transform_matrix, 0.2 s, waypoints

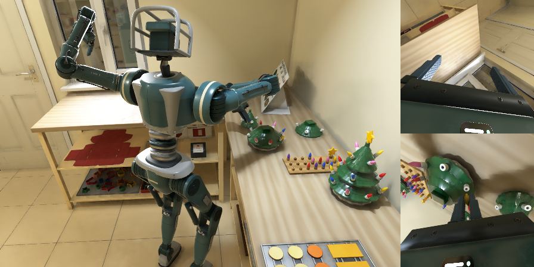R 454 -203 111, 9 -55 -83, 38 79 -48, 11. L 83 632 538, 5 64 -77, -2 77 64, 110. Base. Camera -808 -734 835, 71 49 -51, 54 -84 -5
right matrix: -0.922 0.376 0.087 0.454 0.271 0.791 -0.548 -0.203 -0.275 -0.482 -0.832 0.111; gripper: 0.011
left matrix: -0.999 -0.022 0.048 0.083 0.014 0.768 0.641 0.632 -0.051 0.641 -0.766 0.538; gripper: 0.110
base: 0.000 0.000 0.000

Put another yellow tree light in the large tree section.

right matrix: -0.921 0.378 0.091 0.454 0.274 0.797 -0.539 -0.207 -0.276 -0.471 -0.838 0.104; gripper: 0.008
left matrix: -0.999 -0.022 0.048 0.083 0.014 0.767 0.641 0.632 -0.051 0.641 -0.766 0.538
